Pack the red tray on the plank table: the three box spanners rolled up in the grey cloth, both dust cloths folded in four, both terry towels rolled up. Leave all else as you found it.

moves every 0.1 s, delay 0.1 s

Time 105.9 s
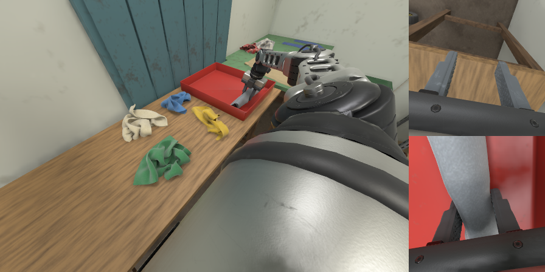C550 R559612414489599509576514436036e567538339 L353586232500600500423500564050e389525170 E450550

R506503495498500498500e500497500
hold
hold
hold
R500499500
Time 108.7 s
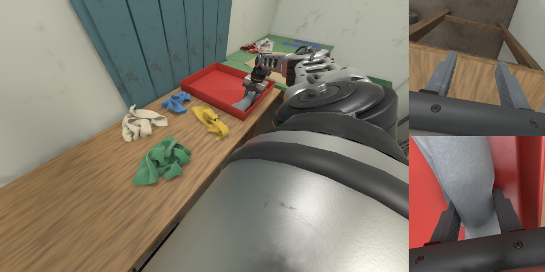C550 R562615411495600505577507436040e566539340 L353586232500600500423500564050e389525170 E450550

hold
hold
hold
R500500500500500500508
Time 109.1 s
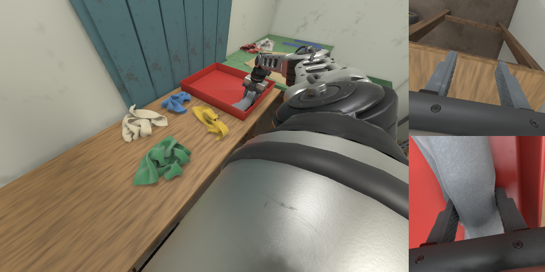C550 R562615411495600505577507436046e566539340 L353586232500600500423500564050e389525170 E450550

hold
R500500500500500500508
hold
R500498500500500500504
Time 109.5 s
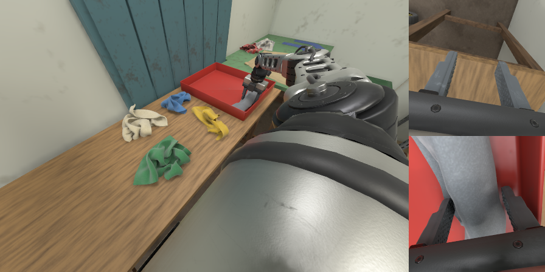C550 R562615411495600505577507436062e566539340 L353586232500600500423500564050e389525170 E450550

R500493500
R500484500
R500474499
R501469498
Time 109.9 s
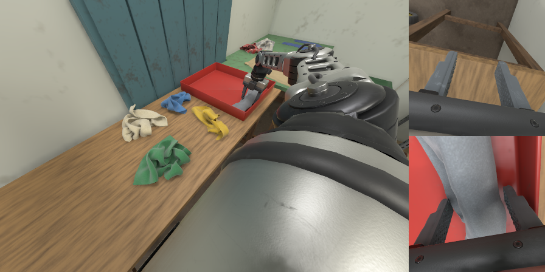C550 R562612411495600505577507436066e568537339 L353586232500600500423500564050e389525170 E450550

R501471497
R499475497
R499477497
R499477495
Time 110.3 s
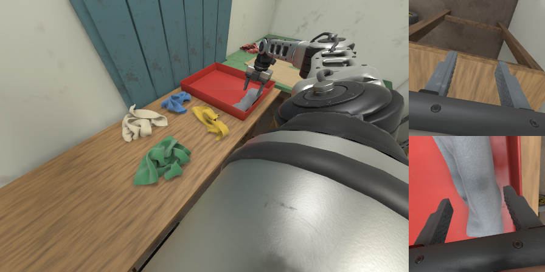C550 R562600410495600505577507436066e573532337 L353586232500600500423500564050e389525170 E450550

R498477493
R497477492
R498477492
R498477490499500499500
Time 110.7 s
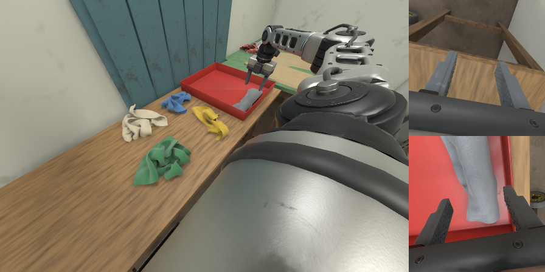C550 R562590408495600505577507436066e577528334 L353586232500600500423500564050e389525170 E450550

R499479487498500498500
R500479485497500497500
R500480484496500496500
R499483486497500497500
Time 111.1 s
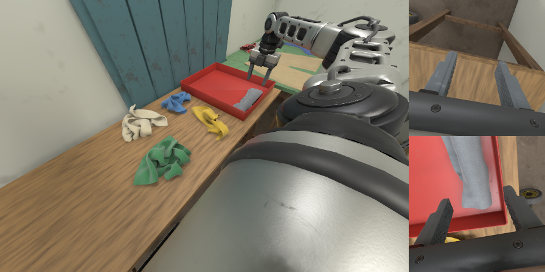C550 R561581403497600503577504436066e581525331 L353586232500600500423500564050e389525170 E450550

R500491492
hold
hold
hold
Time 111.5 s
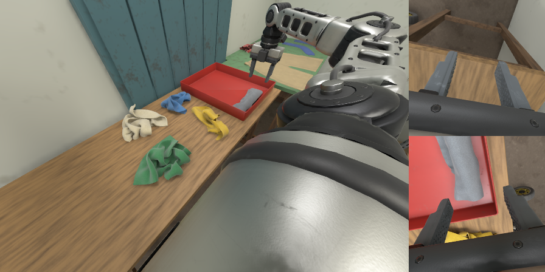C550 R561576399500600500577500436066e583524330 L353586232500600500423500564050e389525170 E450550

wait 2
L501500502501500500500
L503501506503499499500
L505501511505499499500
L507502515507498498500
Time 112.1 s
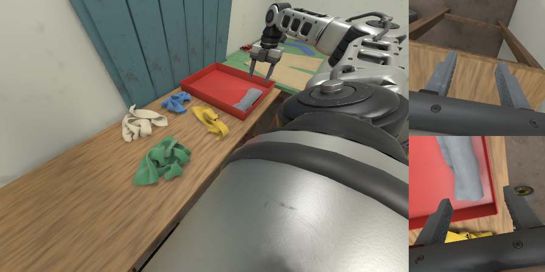C550 R561576399500600500577500436066e582524330 L354586233500600502423499564050e389525170 E450550

L509502520510498497500e500499501
L512501525512497496500
L515499530514496495500
L517498534517494494500e501502499
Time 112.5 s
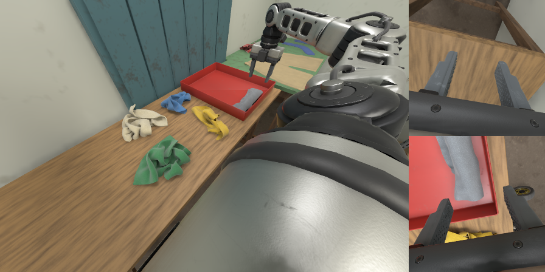C550 R561576399500600500577500436066e582524330 L358586241504599515421494561050e389526170 E450550

L518496537518493493500e500502499
L520492539520492491500e499503499
L521488541521490489500e500503498
L521483542522488487500e500502498
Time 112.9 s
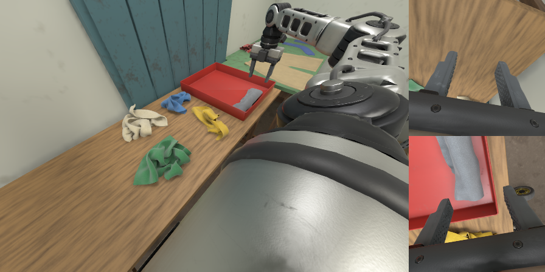C550 R561576399500600500577500436066e582524330 L366585257512591540414489550050e389527169 E450550

L520480542523486485500e500502498
L518476540523484483500e501504497
L514471538523482481500e501503496
L510469535523481479500e501505497
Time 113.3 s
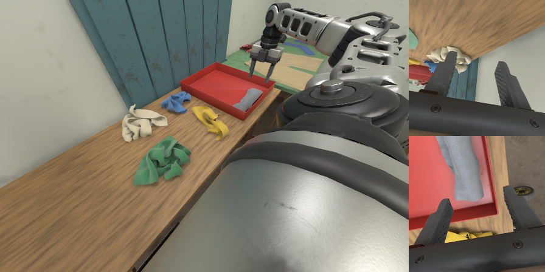C550 R561576399500600500577500436066e582524330 L374576274518570570404495529050e390528169 E450550

L505468530522479477500e501506497
L498468525521476475500e501503496
L492470519520474473500e501503497
L486473514519473470500e501505497
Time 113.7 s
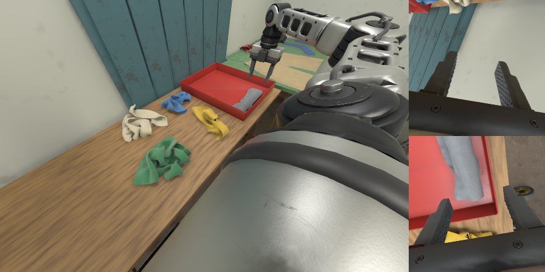C550 R561576399500600500577500436066e582524330 L377563288510538592403523501050e390529168 E450550

L480476508518471466500
L474480503517469461500
L471484498517468456500e499502503
L472492494516468452500e499503504
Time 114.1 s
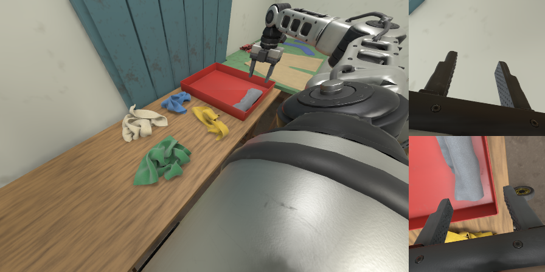C550 R561576399500600500577500436066e582524330 L369553292481515597433570476050e390530168 E450550

L475500490514469450500
L481506488513470450500
L488514486512471452500
L496519485511472453500e498497507
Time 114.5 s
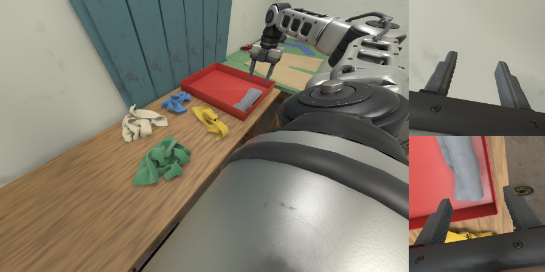C550 R561576399500600500577500436066e582524330 L359551289454519587498598478050e389531170 E450550

L503522483509472454500
L511522483506473457500
L519524482503474459500
Re500500501 L525525480501475461500e499496506
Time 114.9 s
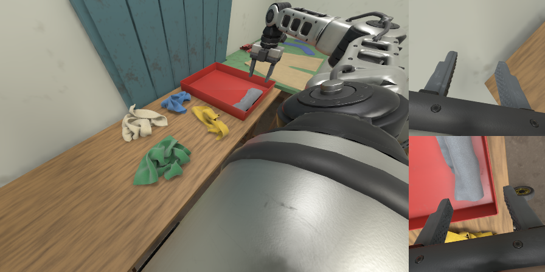C550 R561576399500600500577500436066e582524330 L359560281443548566570570510050e389530173 E450550

L530524479498476464500e498494505
L533520478496477468500e498494506
L536516478494478471500
L536512477492480473500
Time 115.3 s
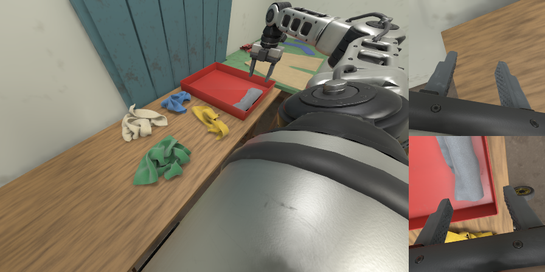C550 R561575399500600500577500436066e582524330 L371570272456577546588527539050e388528175 E450550

L536510477491482476500
L535506477490484480500
L533503478489486482500
L529500479490488485500
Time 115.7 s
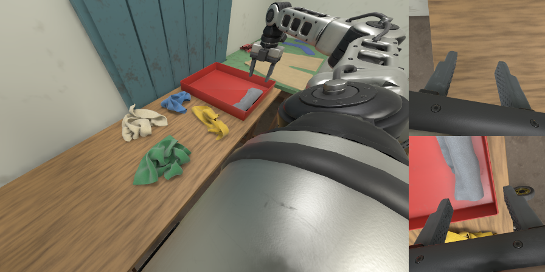C550 R561575399500600500577500436066e582524330 L387574262476594526579503561050e388527177 E450550

L525499481490490487500
L522498483491492490500
L519498485492493492500
L515498488493495493500
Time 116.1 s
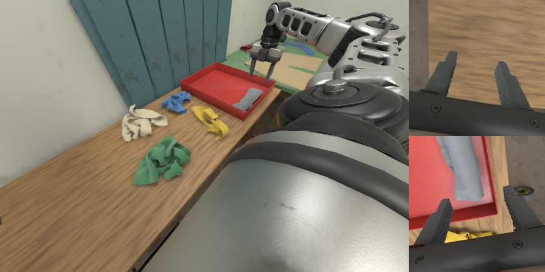C550 R561576399500600500577500436066e582524330 L398573254492599509569499572050e388526178 E450550

L511497491494496495500
L507498494496497497500
L504499497
hold
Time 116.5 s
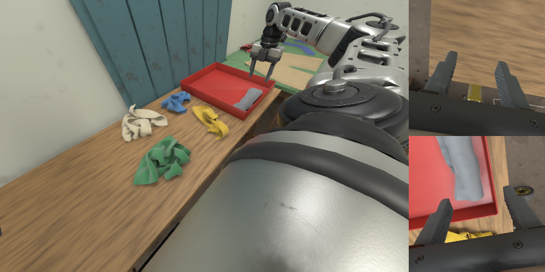C550 R561576399500600500577500436066e582524330 L403573250499600501564500576050e388526179 E450550

L500500499
hold
hold
R486500496500493500503
R472499491500486500500
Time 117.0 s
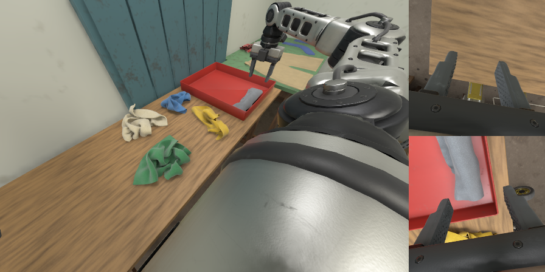C550 R561576399500600500577500436066e582524330 L403572249500600500564500577050e388526179 E450550

R466499487500483499495
R468499484500483499494
R469500482500483500500
R470499481499483501500
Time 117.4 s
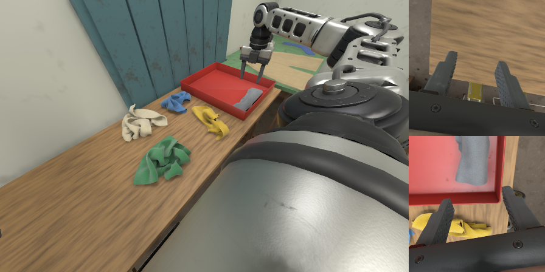C550 R550575395501600500588499452063e582524330 L403572249500600500564500577050e388526179 E450550

R471499480499483501500
R471499479500483500500
R472499478500483500500
R472499477499483500497
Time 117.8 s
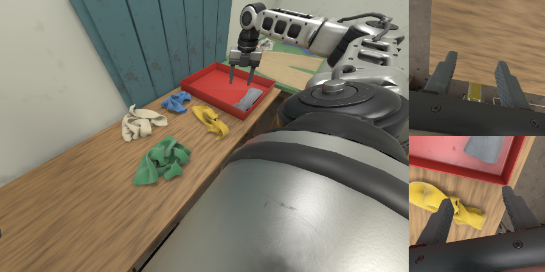C550 R536575385501600500598499478063e582524330 L403572249500600500564500577050e388526179 E450550

R472499477499483500507
R473499477500484500500
R473499476500484501500
R474499476500483501500
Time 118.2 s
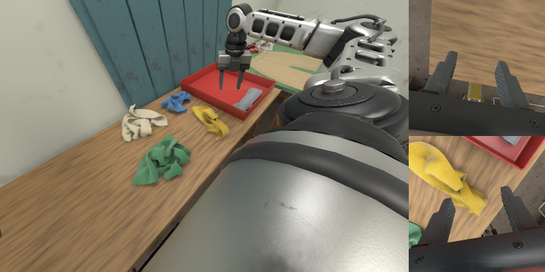C550 R524574376501600500600499503060e581525331 L403572249500600500564500577050e388526179 E450550

R474499476499483500500
R474499476499483500497
R474499475500483500500
R475499474500483500500
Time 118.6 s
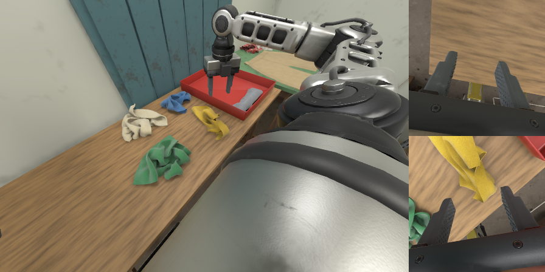C550 R513574365500600500596500528057e577527334 L403572249500600500564500577050e388526179 E450550

R475499474500483500500
R475499475500483500500e485504510
R476499474500484500500e483503510
R476499474499484500497
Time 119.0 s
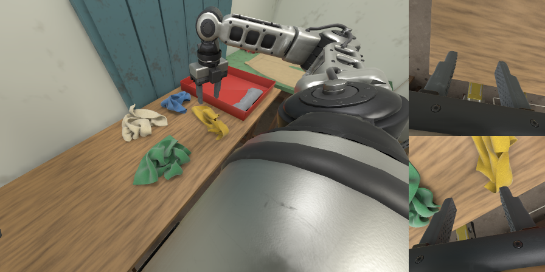C550 R502574354501600501586499551057e571530338 L403573249500600500564500577050e388526179 E450550

R477500473499483500500
R477499473500483500500
R477499473500483500500
R477499472500483500500
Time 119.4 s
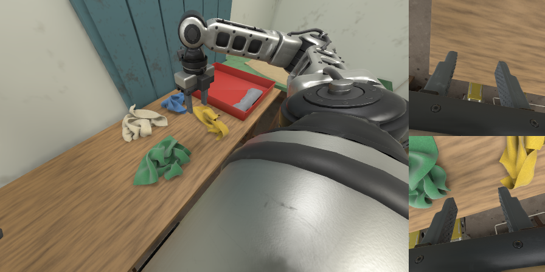C550 R492574343501600501571499571054e563533342 L403573249500600500564500577050e388526179 E450550

R478499471499483500500
R480499471499483500497
R481499471500484500500
R481499470500484501500e472504505
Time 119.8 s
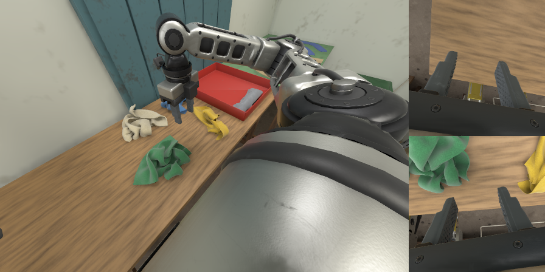C550 R483573331501600500551499586051e551536346 L403573249500600500564500577050e388526179 E450550

R484499468500483501500e473499504
R488500469500484500500e474494503
R493500480500490500500e484495502
R497500493499497500503e496497501
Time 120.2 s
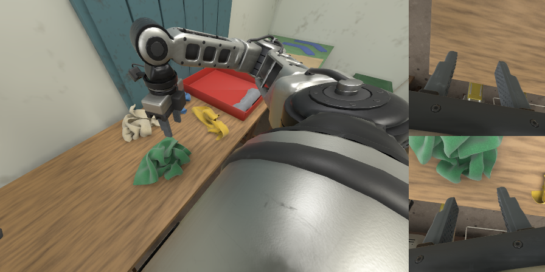C550 R476573318500600501528499596051e539536348 L403573249500600500564500577050e388526179 E450550

hold
R501500501500500500496
hold
R500500500
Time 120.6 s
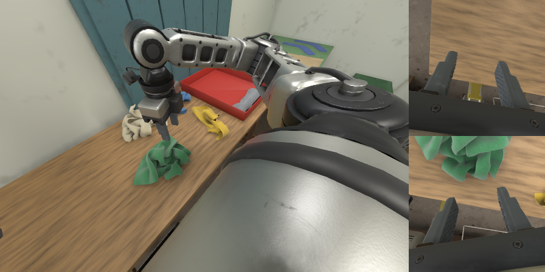C550 R475573316500600501526499597050e537535348 L403573249500600500564500577050e387526179 E450550

hold
hold
R486500492499498500500
R472500484499496500500e465494500
R465500480500495500500e456492498
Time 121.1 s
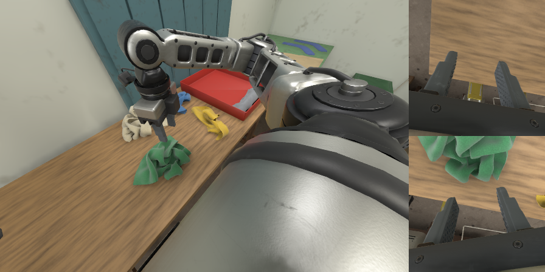C550 R471573314500600500524500597050e535535348 L403573249500600500564500577050e387526179 E450550

R465500481500496500500e457496495
R466500481500496500500e459497493
R466500481500495501500e463488492
R466500480500495501500e464490490
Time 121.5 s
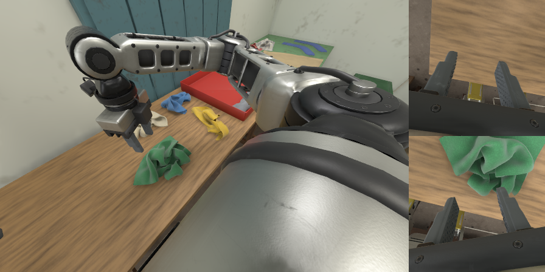C550 R457573306501600500517500599050e516533346 L403573249500600500564500577050e387526179 E450550

R466499481499495500500e464496487
R466500481499495500500e465499485
R469501482500496501500e469499485
R481501489e481498490
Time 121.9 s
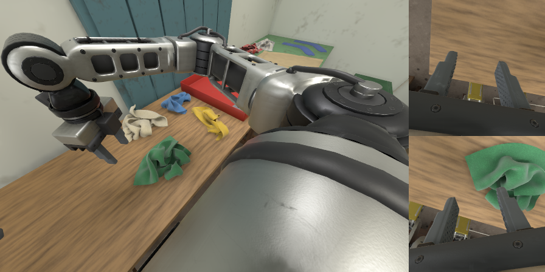C550 R442573297501600499510500600050e501531341 L403573249500600500564500577050e387526179 E450550

R493500496500499500500e493499496
hold
hold
E502500
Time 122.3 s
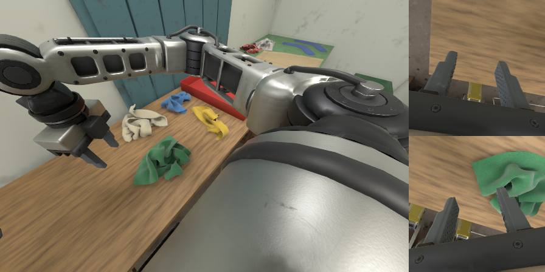C550 R439573296501600500508500600050e496530338 L403573249500600500564500577050e387526179 E450550

E517502
E544506
E579512
E610516
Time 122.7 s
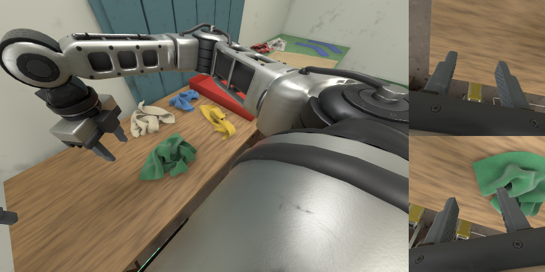C551 R446573301500600500518500598050e507529338 L406573258500600500571500570050e383526190 E456551

E631519
E638520
E629519
E606516
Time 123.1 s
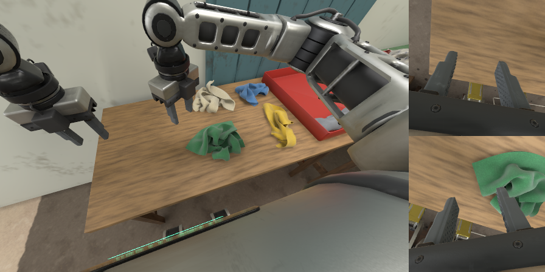C555 R490571320500600499566500575050e561528320 L434571304500600500597500523050e379524257 E487555

E572510
hold
hold
hold
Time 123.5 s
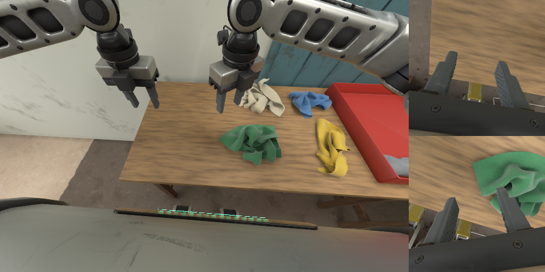C558 R518570319500600499586500551050e585527298 L459570321500600500600500493050e393523293 E504558

hold
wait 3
B500500498
B499500493
B498500487
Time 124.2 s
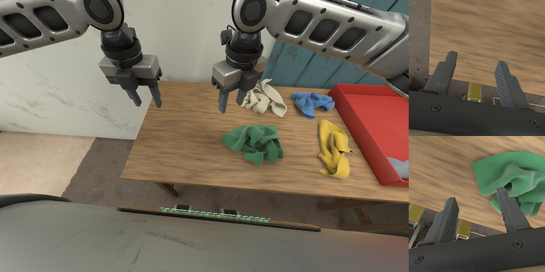C558 R518570319500600499586500550050e586527297 L460570321500600500600500492050e393523294 E505558

B498500480
L501500500 B497500472
R501500500 B496500465
B495500460
